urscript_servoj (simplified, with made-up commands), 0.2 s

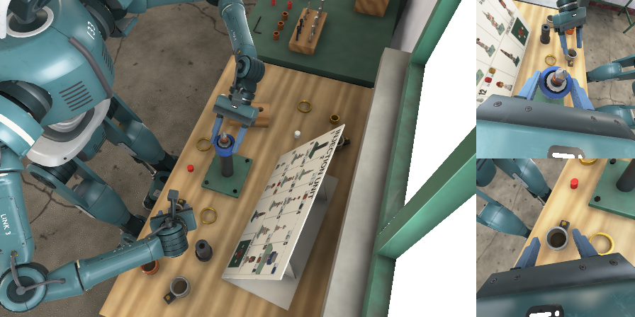R joints 49 49 -75 97 -75 73 -89, 344 -131 53, -39 54 -74, 81 59 0, 64. L joints 73 48 -87 104 -65 50 -57, 428 58 175, -8 -74 -67, -99 10 0, 57. Torso joints 405. Base. Camera 682 -443 1032, -20 47 -86, 93 36 -2
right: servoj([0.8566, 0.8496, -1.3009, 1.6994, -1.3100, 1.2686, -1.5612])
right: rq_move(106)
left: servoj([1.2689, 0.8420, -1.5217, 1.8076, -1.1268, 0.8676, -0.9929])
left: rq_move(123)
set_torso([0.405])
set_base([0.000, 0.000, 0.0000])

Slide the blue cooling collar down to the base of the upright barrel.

right: servoj([0.8301, 0.8251, -1.3144, 1.6700, -1.3314, 1.2408, -1.5811])
left: servoj([1.2110, 0.8171, -1.5598, 1.7564, -1.1341, 0.8125, -1.0665])
left: rq_move(144)
set_base([0.000, 0.000, 0.0001])
